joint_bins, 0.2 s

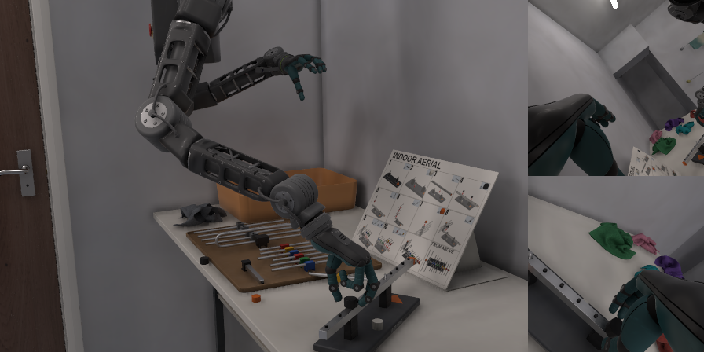R joints -28 22 38 81 42 -36 -12, 257 -662 99, 0 -2 -100, 84 -54 1, 35, tips 15 22 124, 24 71 126, 7 71 125, -10 40 66. L joints -19 26 7 135 96 -63 -58, 359 121 459, 24 -66 -71, -24 67 -70, 96, tips 15 12 123, 21 -106 124, 4 -106 125, -13 -107 122. Torso joints 617. Base. Camera -70 -1809 579, 14 97 -20, 99 -15 -4

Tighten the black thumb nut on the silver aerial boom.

123 140 121 120 165 131 92 92 128 128 128 128 128 128 128 128 128 128 128 128 128 128 128 128 128 128 128 255 128 128 128 128 128 128 128 128 128 128 128 128 128 128 128 128
